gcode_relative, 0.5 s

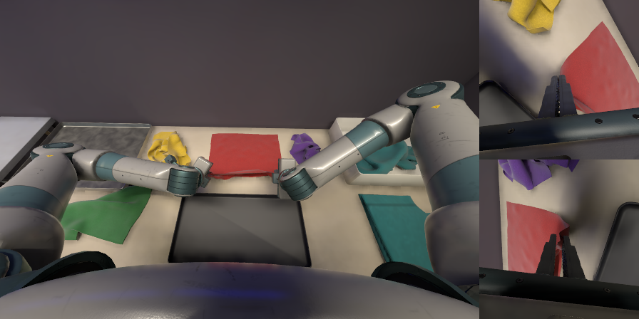R 477 -141 67, 57 0 -82, -82 0 -57, 12. L 476 153 63, 56 0 -83, 71 -50 49, 3. Base. Camera 127 3 678, 57 2 -82, 3 -100 0

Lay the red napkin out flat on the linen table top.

T1 G91 G1 X-33.3 Y-0.1 Z-26.4 A0.0 B0.0 C0.0 S6.2
T2 G91 G1 X-33.0 Y-0.2 Z-26.0 A0.0 B-0.3 C0.0 S2.4
